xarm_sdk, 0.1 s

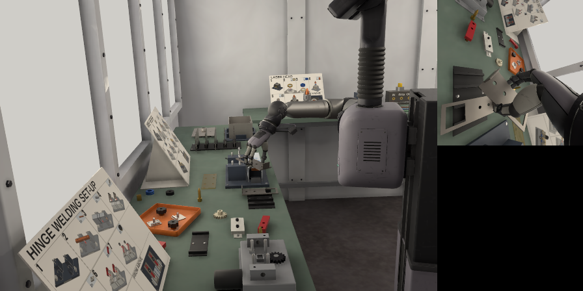R 402 -204 981, 12 -3 -99, 57 82 4, 50, tips 13 9 105, 19 71 105, 5 71 105, -9 36 47. Base. Camera 131 1129 1403, 28 -93 -25, -96 -28 -5
arm.set_servo_cartesian([402.2, -204.0, 981.4, 177.7, 6.5, 144.6])
arm.set_gripper_position(526)
arm.move_thumb(13.4, 8.9, 104.6)
arm.move_index(19.3, 71.5, 105.5)
arm.move_middle(4.9, 71.3, 105.1)
arm.move_ring(-8.6, 36.2, 46.9)
base.move(0.0, 0.0, 0.0)

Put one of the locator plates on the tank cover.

arm.set_servo_cartesian([411.9, -219.0, 988.3, 176.2, 7.0, 132.5])
arm.set_gripper_position(367)
arm.move_thumb(15.3, 42.9, 95.6)
arm.move_index(18.3, 53.5, 103.5)
arm.move_middle(4.6, 54.4, 101.1)
arm.move_ring(-8.6, 35.5, 47.1)
base.move(-0.1, -0.2, 0.0)
